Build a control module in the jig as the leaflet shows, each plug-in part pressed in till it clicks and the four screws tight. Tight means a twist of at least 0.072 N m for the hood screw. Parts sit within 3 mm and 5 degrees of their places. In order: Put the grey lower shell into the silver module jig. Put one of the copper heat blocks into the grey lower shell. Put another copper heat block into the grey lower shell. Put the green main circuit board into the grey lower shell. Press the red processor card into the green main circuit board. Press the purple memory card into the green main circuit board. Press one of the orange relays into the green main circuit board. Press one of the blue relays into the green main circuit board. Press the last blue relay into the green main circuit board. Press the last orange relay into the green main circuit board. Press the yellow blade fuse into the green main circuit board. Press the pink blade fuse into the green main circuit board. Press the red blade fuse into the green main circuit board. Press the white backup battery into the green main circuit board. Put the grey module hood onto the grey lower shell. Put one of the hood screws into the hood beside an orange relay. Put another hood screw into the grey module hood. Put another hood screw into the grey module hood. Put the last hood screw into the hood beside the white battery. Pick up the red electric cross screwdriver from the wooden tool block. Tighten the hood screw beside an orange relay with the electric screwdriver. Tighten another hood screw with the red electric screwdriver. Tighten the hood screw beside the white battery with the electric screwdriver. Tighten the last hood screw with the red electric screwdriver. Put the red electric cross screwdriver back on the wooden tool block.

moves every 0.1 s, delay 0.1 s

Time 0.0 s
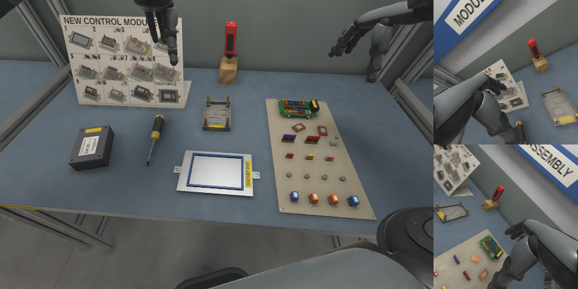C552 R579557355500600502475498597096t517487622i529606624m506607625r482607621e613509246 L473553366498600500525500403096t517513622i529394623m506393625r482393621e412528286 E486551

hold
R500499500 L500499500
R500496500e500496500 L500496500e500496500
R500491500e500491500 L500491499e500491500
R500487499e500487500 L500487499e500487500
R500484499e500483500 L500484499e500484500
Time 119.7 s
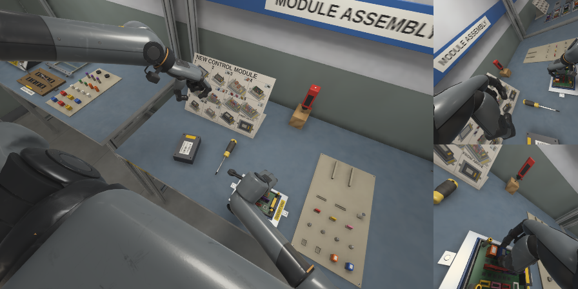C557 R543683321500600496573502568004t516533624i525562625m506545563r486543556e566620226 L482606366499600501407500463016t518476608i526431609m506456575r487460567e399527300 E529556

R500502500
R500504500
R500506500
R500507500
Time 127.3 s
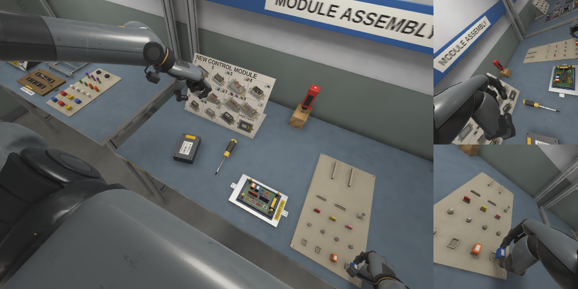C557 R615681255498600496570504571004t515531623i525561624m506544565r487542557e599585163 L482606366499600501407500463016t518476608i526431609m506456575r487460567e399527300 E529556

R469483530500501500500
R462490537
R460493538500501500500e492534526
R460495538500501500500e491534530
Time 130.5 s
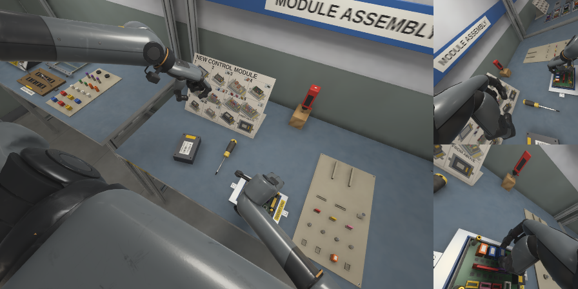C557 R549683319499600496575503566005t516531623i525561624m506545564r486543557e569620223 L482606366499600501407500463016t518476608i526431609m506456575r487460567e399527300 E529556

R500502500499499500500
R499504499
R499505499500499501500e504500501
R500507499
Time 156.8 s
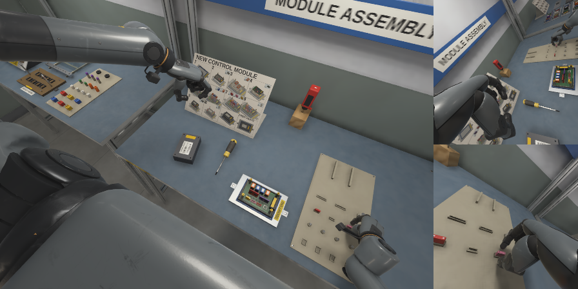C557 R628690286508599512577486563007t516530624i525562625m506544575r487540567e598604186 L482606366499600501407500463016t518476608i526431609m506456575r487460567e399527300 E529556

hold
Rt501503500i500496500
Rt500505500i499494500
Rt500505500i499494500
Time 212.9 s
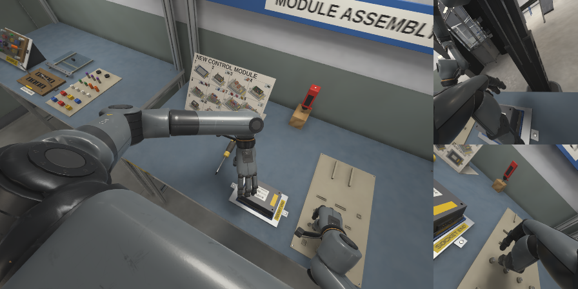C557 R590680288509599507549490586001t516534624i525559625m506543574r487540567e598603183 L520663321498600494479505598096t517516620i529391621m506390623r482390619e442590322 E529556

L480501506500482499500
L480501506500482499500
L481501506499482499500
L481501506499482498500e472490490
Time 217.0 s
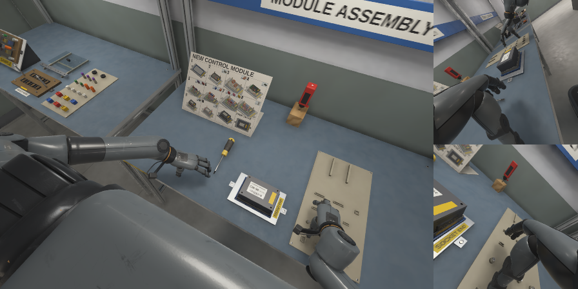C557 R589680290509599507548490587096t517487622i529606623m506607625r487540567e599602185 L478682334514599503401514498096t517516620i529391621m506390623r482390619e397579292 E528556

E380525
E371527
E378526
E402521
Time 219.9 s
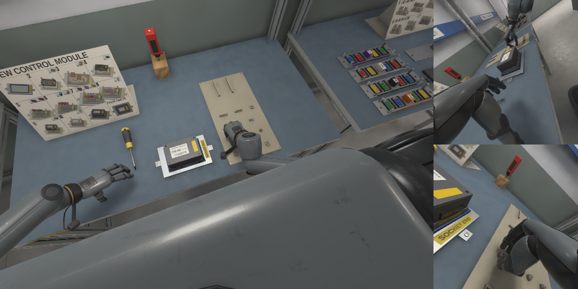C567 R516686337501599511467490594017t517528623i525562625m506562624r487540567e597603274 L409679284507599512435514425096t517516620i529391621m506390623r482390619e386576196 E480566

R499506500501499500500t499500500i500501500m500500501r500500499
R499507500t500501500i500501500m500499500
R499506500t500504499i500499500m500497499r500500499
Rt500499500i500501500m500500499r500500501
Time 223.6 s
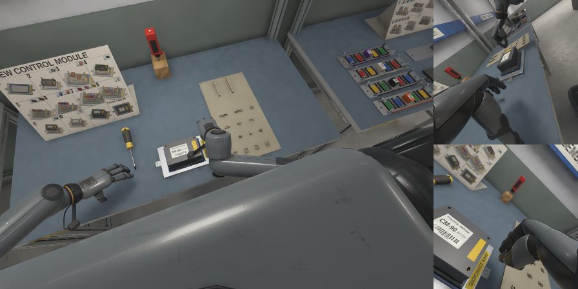C567 R491671332501599512466489593000t517538624i524553625m506554625r487541560e582611279 L409679284507599512435514425096t517516620i529391621m506390623r482390619e386576196 E480566

R449487489e455510506
R448487489e453507506
R451491489e455504504
R457495491e459502503
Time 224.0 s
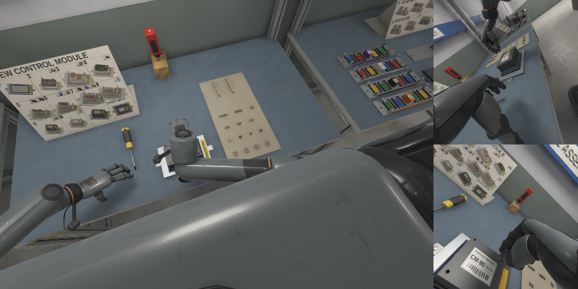C567 R464665326501599512466489593000t517538624i524553625m506554625r487541560e561616281 L409679284507599512435514425096t517516620i529391621m506390623r482390619e386576196 E480566

R468502493
R482511496
R493516499
R498516500
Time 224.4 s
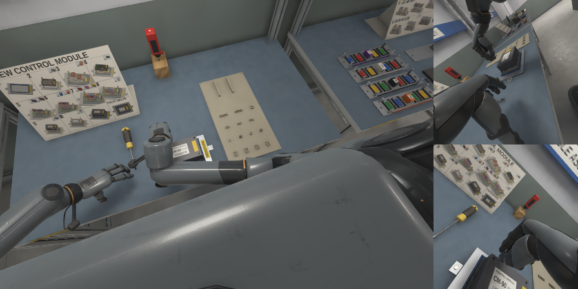C567 R451665323501599512466489594000t517538624i524553625m506554625r487541560e548616281 L409679284507599512435514425096t517516620i529391621m506390623r482390619e386576196 E480566

R500511500
R500505500
L500500500
hold
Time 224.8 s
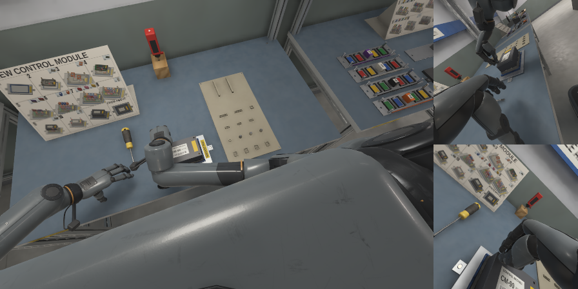C567 R449671323501599512466489593000t517538624i524553625m506554625r487541560e546616281 L409679284507599512435514425096t517516620i529391621m506390623r482390619e386576196 E480566

hold
R501501499
R502502499
R502502499
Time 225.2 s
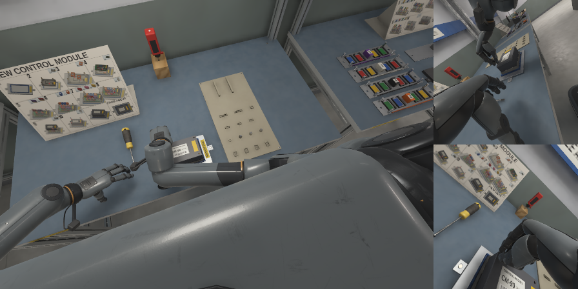C567 R450671322501599512466489593000t517538624i524553625m506554625r487541560e547616281 L409679284507599512435514425096t517516620i529391621m506390623r482390619e386576196 E480566

R501502500
hold
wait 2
R500499500
R499498499
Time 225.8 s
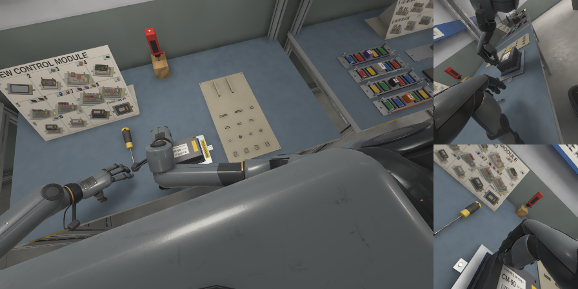C567 R450672323501599512466489593000t517538624i524553625m506554625r487541560e547616281 L409679284507599512435514425096t517516620i529391621m506390623r482390619e386576196 E480566

hold
R500500500
hold
hold
hold
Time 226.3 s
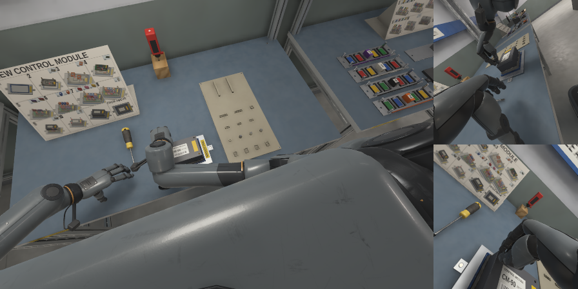C567 R450672322501599512466489593000t517538624i524553625m506554625r487541560e547616281 L409679284507599512435514425096t517516620i529391621m506390623r482390619e386576196 E480566

R500501501
R500502501
R500502500
R501503500
R501503500
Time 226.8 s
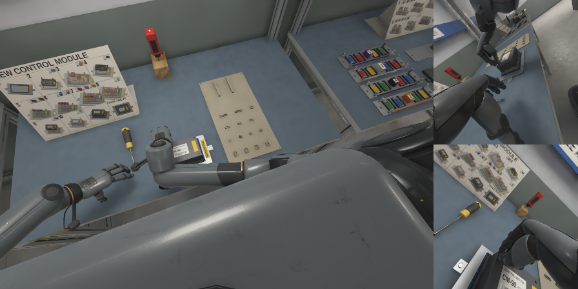C567 R450672323501599512466489593000t517538624i524553625m506554625r487541560e547616281 L409679284507599512435514425096t517516620i529391621m506390623r482390619e386576196 E480566

R501502500
hold
hold
Rt500503499i500499499m500498499
Rt500499499i500502499m500502499r500500503
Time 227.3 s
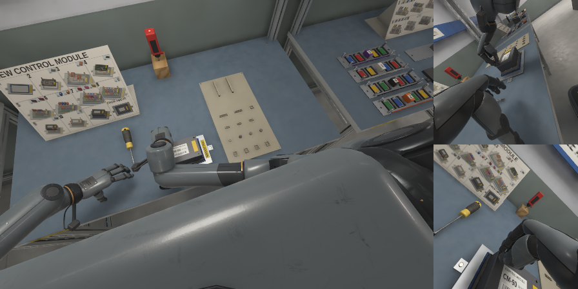C567 R450673323500599512466489593000t517539624i524553625m506554625r487541560e547616281 L409679284507599512435514425096t517516620i529391621m506390623r482390619e386576196 E480566

Rt500495500i501507500m500506500r500499506
Rt500494500i501507500m500507500
Rt500493500i501507500m500506500r500499504
Rt500493501i500503500m500503500r500500502
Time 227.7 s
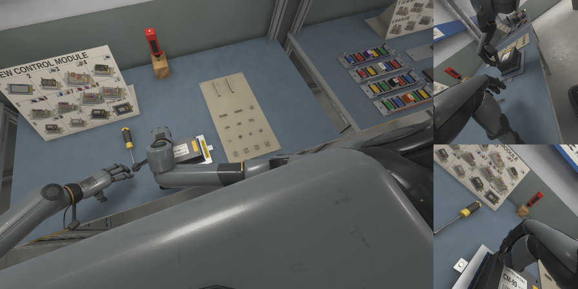C567 R450673323500599512466489593006t517537623i525559624m506559625r487540565e547616281 L409679284507599512435514425096t517516620i529391621m506390623r482390619e386576196 E480566

Rt500493501
Rm500499500
Rt499494501
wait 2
Rt499495502
hold
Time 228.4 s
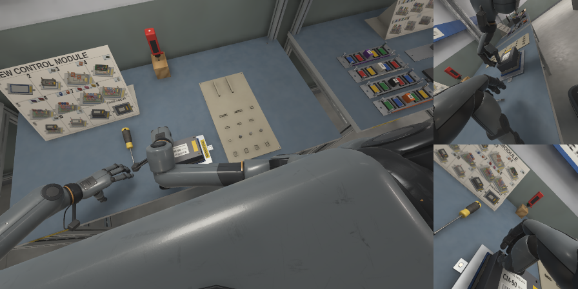C567 R450673323500599512466489593013t517532623i525562624m506561624r487540566e547616281 L409679284507599512435514425096t517516620i529391621m506390623r482390619e386576196 E480566

hold
hold
R501492499
R503482500t500494501i500501500m500501500
R512478503500500500500t500500499e513499504
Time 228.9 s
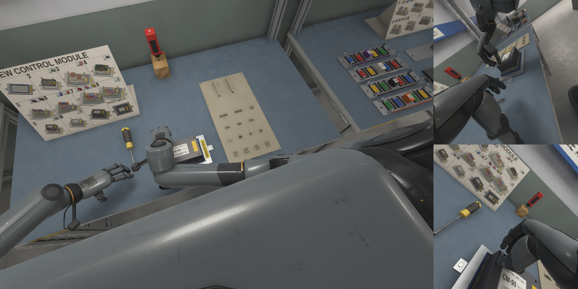C567 R450671323501599512466489593016t516529624i525562624m506561624r487540566e547616281 L409679284507599512435514425096t517516620i529391621m506390623r482390619e386576196 E480566

R525482506t501503499
R538492509
R548503512
R552508512t500501500e546494497
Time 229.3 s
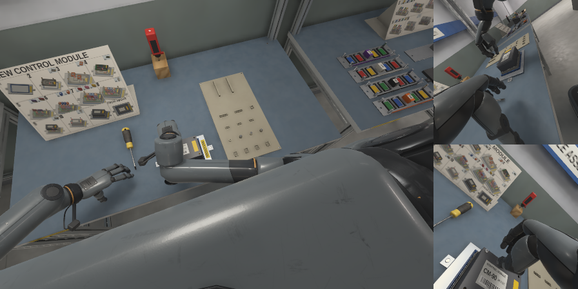C567 R460664325501599512466489593016t517530624i525563624m506562624r487540566e558616281 L409679284507599512435514425096t517516620i529391621m506390623r482390619e386576196 E480566

R552508511e546490497
R552507512e545487496
R551506513e542484496
R553507513e542481495
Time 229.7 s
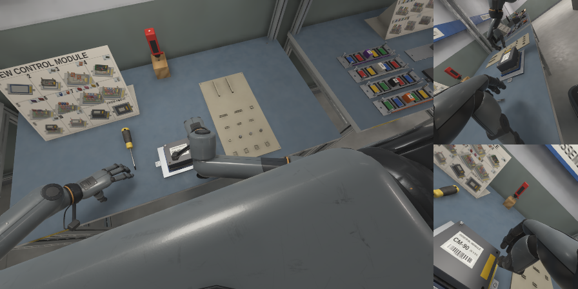C567 R483668331500599512466489593015t517531624i525563624m506562624r487540566e578612280 L409679284507599512435514425096t517516620i529391621m506390623r482390619e386576196 E480566

R553506513e540479494
R553507513e537477493
R552508512e533476493
R551509511e529476493
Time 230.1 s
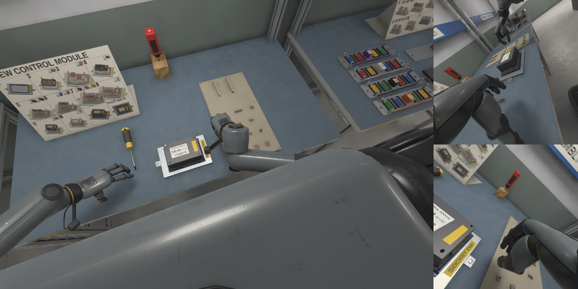C567 R506670337500599512466489593015t517531624i525563624m506562624r487540566e596603277 L409679284507599512435514425096t517516620i529391621m506390623r482390619e386576196 E480566

R547510510e525478493
R534513507
R520516504
R509519502500501499500
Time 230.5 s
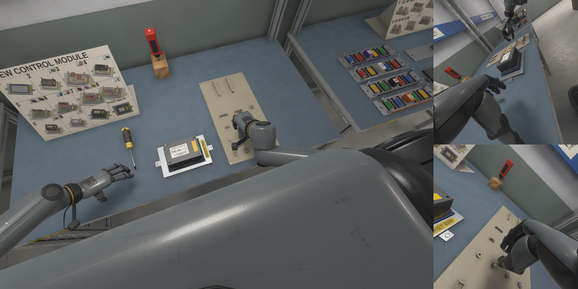C567 R525675341500599512466489593015t517531624i525563624m506562624r487540566e606594274 L409679284507599512435514425096t517516620i529391621m506390623r482390619e386576196 E480566

R504521502
R500518501500500500500
R499514500
R500508500
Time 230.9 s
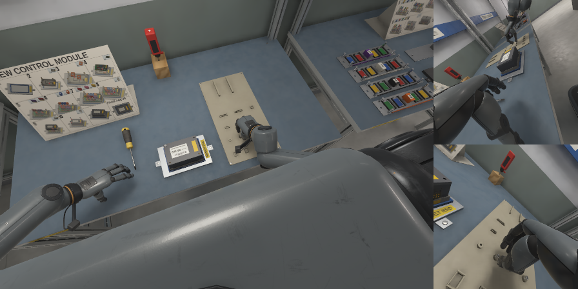C567 R528683342501599512467489594015t517531624i525563624m506562624r487540566e604597273 L409679284507599512435514425096t517516620i529391621m506390623r482390619e386576196 E480566

hold
hold
hold
R499503499
R499507498
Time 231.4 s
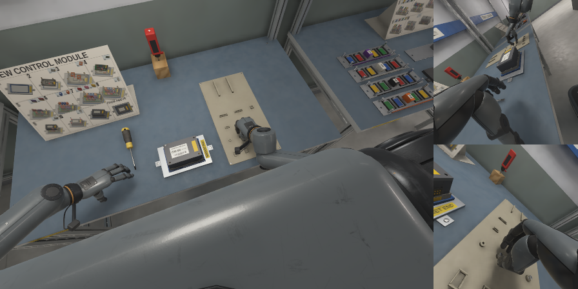C567 R528686342501599512467489594015t517531624i525563624m506562624r487540566e603598272 L409679284507599512435514425096t517516620i529391621m506390623r482390619e386576196 E480566

R500508498
R501506499
R501504499
hold
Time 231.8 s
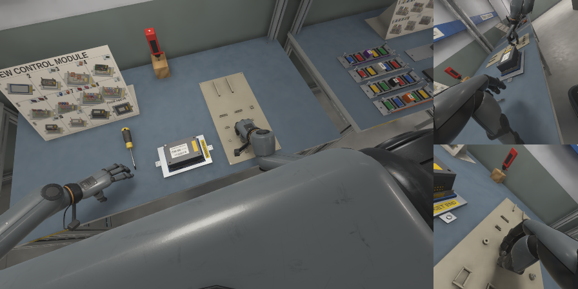C567 R528688341501599512467489594015t517531624i525563624m506562624r487540566e602599271 L409679284507599512435514425096t517516620i529391621m506390623r482390619e386576196 E480566

R500501500
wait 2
R500502501
R499502501
R499503501
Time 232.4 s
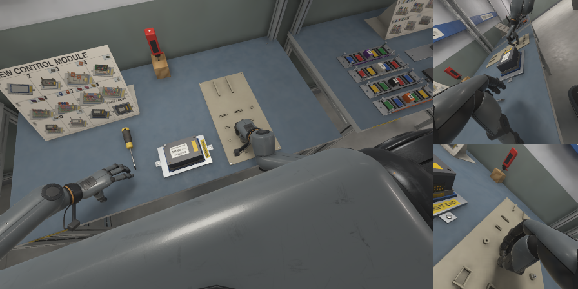C567 R528689342501599512467489594015t517531624i525563624m506562624r487540566e601600272 L409679284507599512435514425096t517516620i529391621m506390623r482390619e386576196 E480566

hold
hold
Rt501504500i500498500m500497500
Rt501506500i500496500m500495500
hold
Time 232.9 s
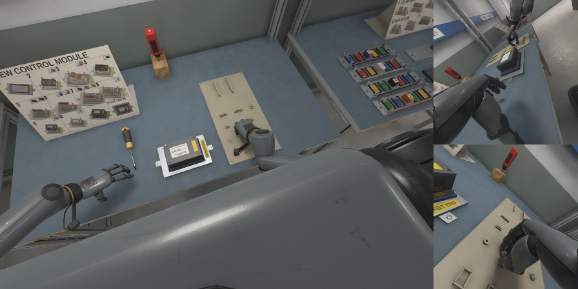C567 R527689342501599511467490594014t516531624i525562624m506561625r487540566e601600272 L409679284507599512435514425096t517516620i529391621m506390623r482390619e386576196 E480566

Rt501507499i500496500m500495500
Rt501506499i500496500m500495500
Rt501506500i500496500m500499500
Rt500499500i500495500m500501500
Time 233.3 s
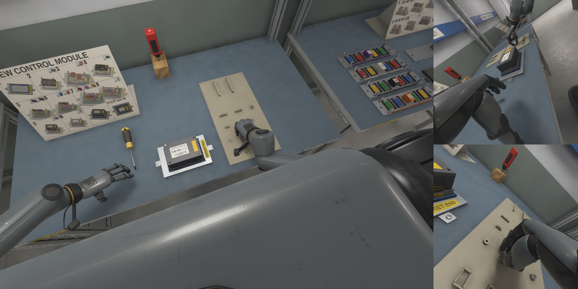C567 R527689342501599512467489594004t517536624i524557625m506556625r487540566e601600272 L409679284507599512435514425096t517516620i529391621m506390623r482390619e386576196 E480566

Ri500495500
Rt500503499i500499499m500498499
Rt501508499i500498499m500496499r500500498
R501502500t501508498r500500497
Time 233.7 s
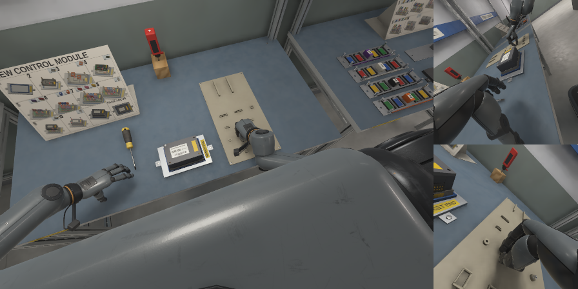C567 R527689342501599512467489594003t516536624i524554625m506556624r487540566e601600272 L409679284507599512435514425096t517516620i529391621m506390623r482390619e386576196 E480566

Rt501507498
R501501500r500500497
R500499500
R500495500t500504499i500498499m500496498r500500497e503496503
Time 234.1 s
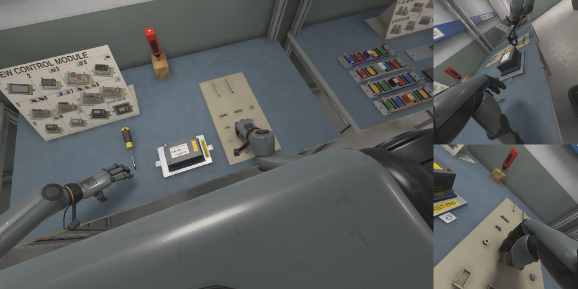C567 R528688342501599512467489594000t517539623i524555625m506557625r487540563e601600272 L409679284507599512435514425096t517516620i529391621m506390623r482390619e386576196 E480566

R499490500e505493504
R499481499e508490503
R496473496m500496498r500501499e510489503
R482474490e503497502
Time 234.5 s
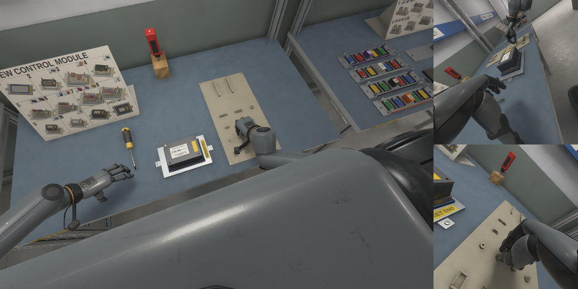C567 R527683341501599512467489594000t517539623i524554624m506556625r487540560e603597273 L409679284507599512435514425096t517516620i529391621m506390623r482390619e386576196 E480566

R467479483e492508501
R456484478500500500500e482517500
R451487476e476522499
R450489475e471524498
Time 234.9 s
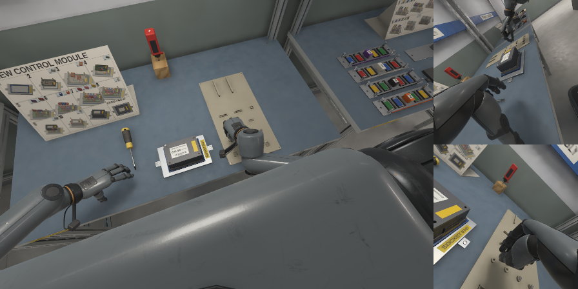C567 R515674335501599512467489594000t517539623i524554624m506556624r487541560e601600273 L409679284507599512435514425096t517516620i529391621m506390623r482390619e386576196 E480566

R451490475e468524498
R452491475e466522498
R452490475e463520498
R452490476e461518498
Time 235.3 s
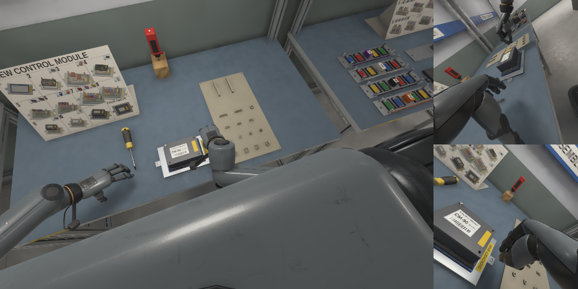C567 R491669322501599512467489594000t517539623i524554624m506556624r487541560e587610272 L409679284507599512435514425096t517516620i529391621m506390623r482390619e386576196 E480566

R451491476e459516497
R451491478e457513498
R452492479e457510498
R457494480e460507497
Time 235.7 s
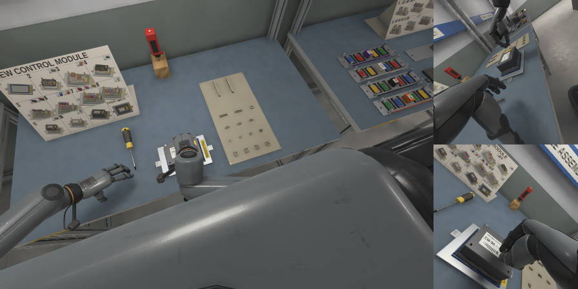C567 R469665312501599512467489594000t517539623i524554624m506555624r487541560e569617271 L409679284507599512435514425096t517516620i529391621m506390623r482390619e386576196 E480566

R465499483e467504497
R478507488
R488514494
R496516498
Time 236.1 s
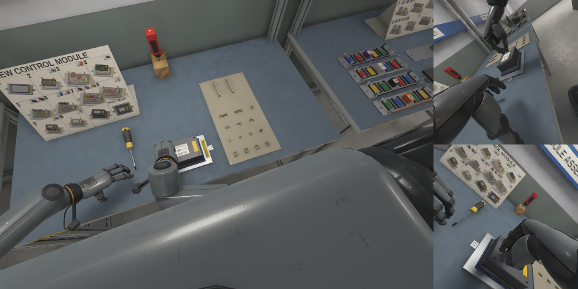C567 R456666305501599512467489594000t517539623i524554624m506555624r487541560e555619269 L409679284507599512435514425096t517516620i529391621m506390623r482390619e386576196 E480566

R500513500
R500508500t499505499
hold
hold
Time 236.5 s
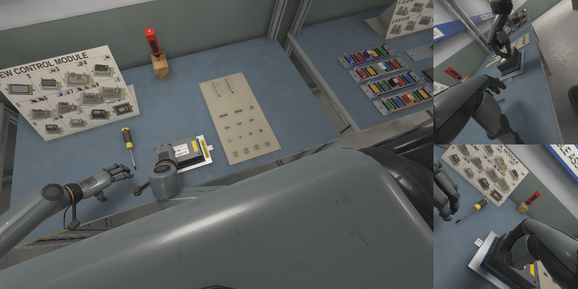C567 R455671305501599512467489594000t516539624i524554624m506555624r487541560e553619269 L409679284507599512435514425096t517516620i529391621m506390623r482390619e386576196 E480566

hold
R502501500
hold
R501501500
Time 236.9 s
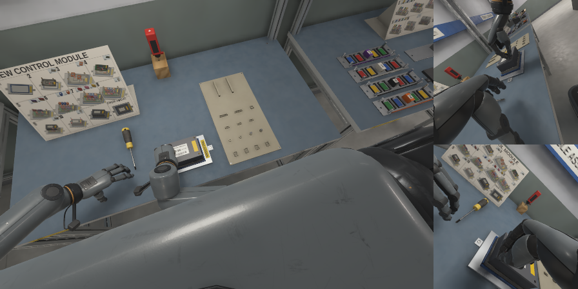C567 R456672305501599512467489594000t516539624i524554624m506556624r487541560e553619269 L409679284507599512435514425096t517516620i529391621m506390623r482390619e386576196 E480566

R501501500
hold
hold
R500500500
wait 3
R499499499
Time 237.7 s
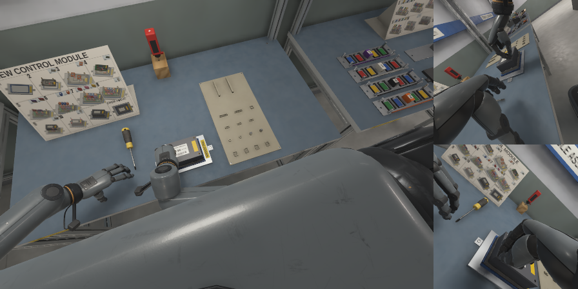C567 R456672305501599512467489594000t516539624i524554624m506556624r487541560e554619269 L409679284507599512435514425096t517516620i529391621m506390623r482390619e386576196 E480566

hold
R500501500
hold
hold
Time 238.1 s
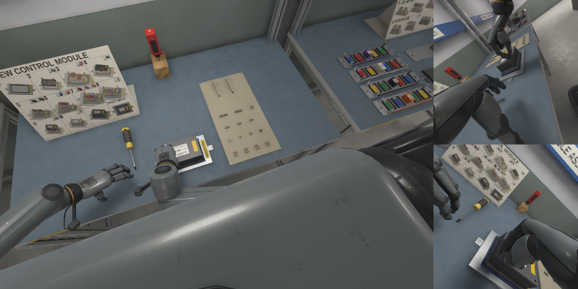C567 R456672305501599512467489594000t516539624i524554624m506556624r487541560e553619269 L409679284507599512435514425096t517516620i529391621m506390623r482390619e386576196 E480566

hold
R500501500
R501502500
R501502500
hold
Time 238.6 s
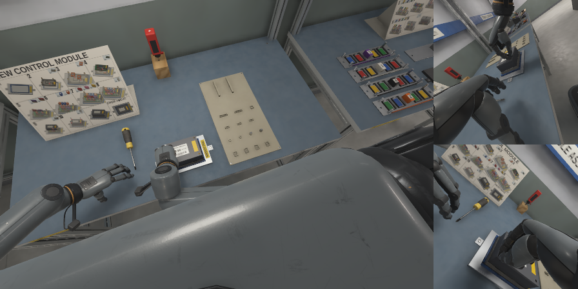C567 R456673305501599512467489594000t516539624i524554624m506556624r487541560e554619269 L409679284507599512435514425096t517516620i529391621m506390623r482390619e386576196 E480566

R500501500
hold
hold
Rt500504499i500499500m500498499
Rt500501500i500499500m500499500
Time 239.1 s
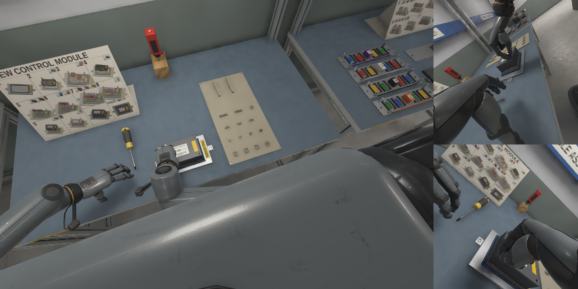C567 R456673305501599512467489594000t516539624i524554624m506556624r487541560e554619269 L409679284507599512435514425096t517516620i529391621m506390623r482390619e386576196 E480566

R500499500t500499500i500501500m500501500
Rt500499500m500501500
Rt500498500i500503500m500502500
Rt500498500i500503500m500502500
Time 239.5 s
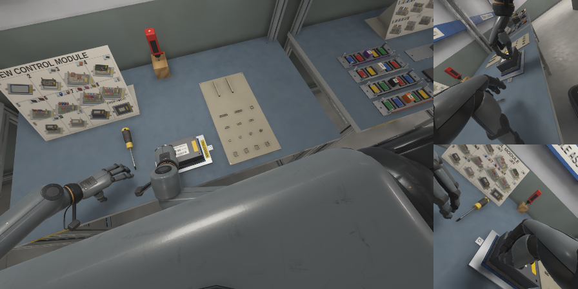C567 R456673305501599512467489594002t516538624i524555624m506557625r487541560e553619269 L409679284507599512435514425096t517516620i529391621m506390623r482390619e386576196 E480566

Rt500494500i501506500m500505500r500500501
Rr500499504
Rm500502500r500499505
Rt501499500r500499505
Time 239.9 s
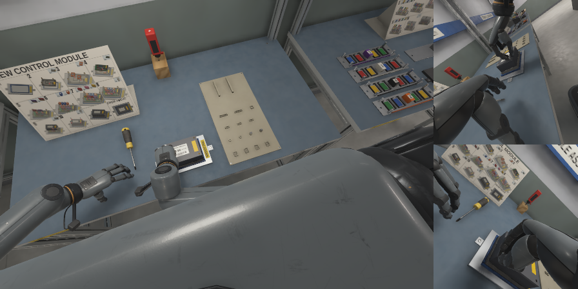C567 R456673305501599512467489594009t516534624i525559624m506560625r487541560e553619269 L409679284507599512435514425096t517516620i529391621m506390623r482390619e386576196 E480566

Rr500500503
hold
Rr500500501
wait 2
R500489501
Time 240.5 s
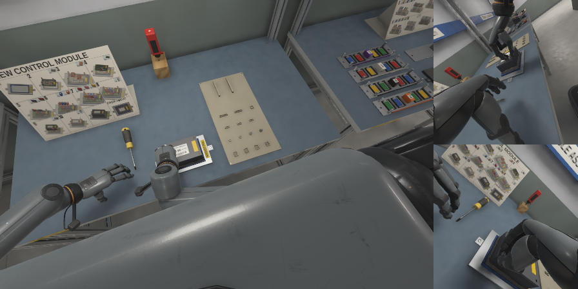C567 R456673305501599512467489594013t517532624i525561624m506561625r487540566e553619269 L409679284507599512435514425096t517516620i529391621m506390623r482390619e386576196 E480566

R502478502t500499500i500501501m500501500
R511476505
R523481511i500501500e522498505
R536492517e534496507
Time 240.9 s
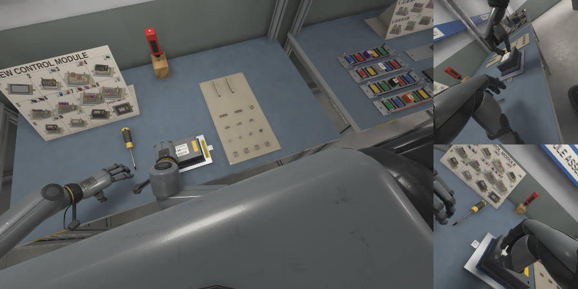C567 R458666306501599512467489594014t517532624i525562625m506562625r487540567e556619269 L409679284507599512435514425096t517516620i529391621m506390623r482390619e386576196 E480566

R545502522e542493504
R549507523e544489503
R550506524e544486503
R549506522e542484501
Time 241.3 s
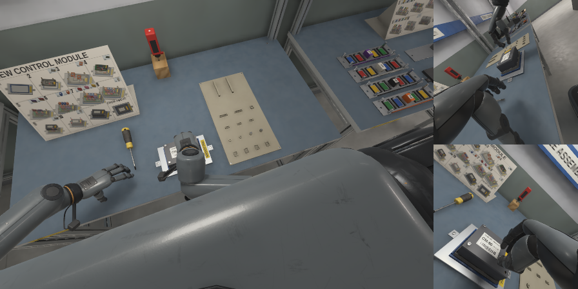C567 R476665315501599512467489594015t517531624i525562624m506562625r487540567e573616271 L409679284507599512435514425096t517516620i529391621m506390623r482390619e386576196 E480566

R548507522e540482501
R547507523e537479502
R549508525e535477502
R549507524e533476501
